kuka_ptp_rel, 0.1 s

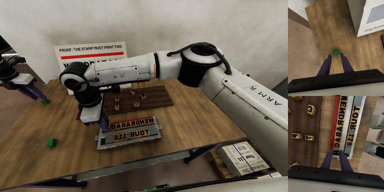R joints 96 -11 -96 78 -82 84 -5, 380 135 62, 0 0 -100, -100 -5 0, 29. L joints 93 47 -101 38 95 -78 -14, 604 547 59, 14 8 -99, -7 -99 -9, 37. Torso joints 355. Base. Camera 150 -10 466, 69 -9 -72, -12 -99 0

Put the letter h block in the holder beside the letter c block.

R: GRIP(23.1)
L: PTP_REL {A1 -0.03, A2 -0.17, A3 0.01, A4 -0.32, A5 0.04, A6 -0.02, A7 -0.15}
